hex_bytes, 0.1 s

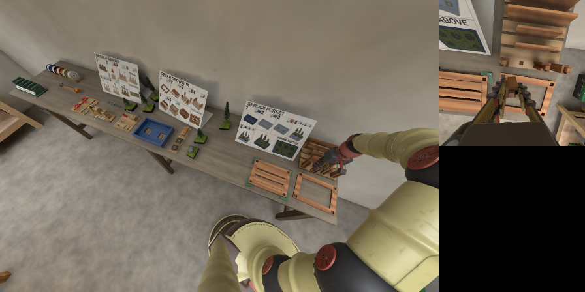R 555 778 287, 1 100 1, 97 -1 -23, 25. Base. Camera 928, 0 88 48, 100 0 0

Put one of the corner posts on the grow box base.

78F6CB7E2804805699FFF800800800
